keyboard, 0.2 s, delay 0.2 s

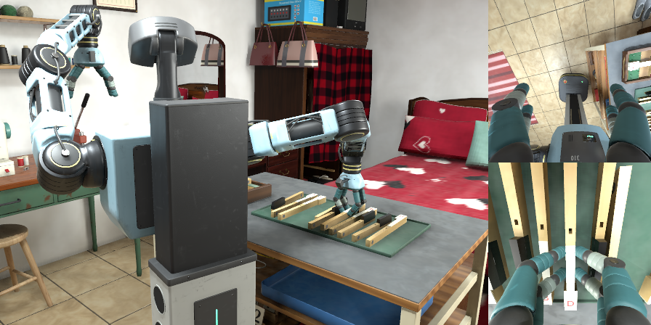R 360 488 1382, 0 100 0, -75 0 66, 7, tips 19 -10 131, 19 13 131, -19 13 131, -19 -11 131. L -463 92 1314, 0 100 0, 83 0 56, 112, tips 19 66 131, 19 -66 131, -19 -66 131, -19 66 131. Base. Camera 520, 0 23 97, 100 0 0

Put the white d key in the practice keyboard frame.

R> r10 w1 x7
